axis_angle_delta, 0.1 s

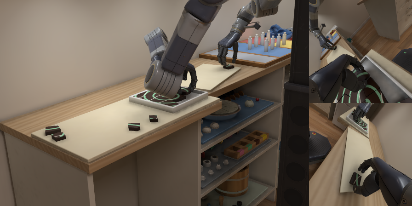R 485 -504 44, 1 1 -100, 24 97 1, 48, tips 15 16 125, 23 78 126, 6 78 125, -10 40 66, -21 39 59. L 380 -38 48, 0 -2 -100, 25 97 -2, 32, tips 15 -22 124, 24 -68 125, 6 -69 125, -10 -43 56, -22 -42 51. Base. Camera -543 1140 532, 64 -69 -34, -74 -67 -4

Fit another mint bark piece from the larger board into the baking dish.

right position: 0.0 0.0 0.0; gripper: 4.8; thumb: 0.0 0.0 0.0; index: 0.0 0.0 0.0; middle: 0.0 0.0 0.0; ring: 0.0 0.0 0.0; little: 0.0 0.0 0.0
left position: 0.1 0.2 -0.3; gripper: 1.7; thumb: 0.1 -0.9 -0.2; index: 0.0 0.4 -0.1; middle: 0.0 0.4 -0.2; ring: 0.0 0.0 0.0; little: 0.0 0.0 0.0
base: 0.0 0.0 0.0
